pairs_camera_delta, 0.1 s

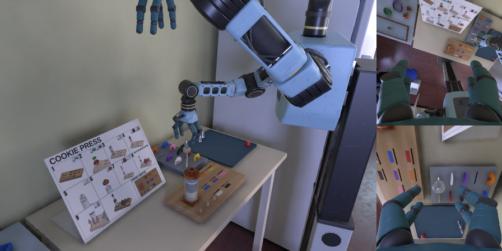R -6 53 1270, -3 91 41, -80 -27 54, 66, tips 19 -41 131, 19 41 131, -19 41 131, -19 -42 131. L -80 -259 753, -2 91 41, 32 -38 87, 112, tips 19 66 131, 19 -66 131, -19 -66 131, -19 66 131. Base. Camera 745, 2 -91 -41

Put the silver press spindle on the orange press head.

R: position x=+0 y=+11 z=+4 grip=-13 thumb thumb_x=+0 thumb_y=+12 thumb_z=+0 index index_x=+0 index_y=-12 index_z=+0 middle middle_x=+0 middle_y=-12 middle_z=+0 ring ring_x=+0 ring_y=+11 ring_z=+0 | L: position x=+0 y=+0 z=+0 | base forward=+0 left=+0 turn_left=+0.0
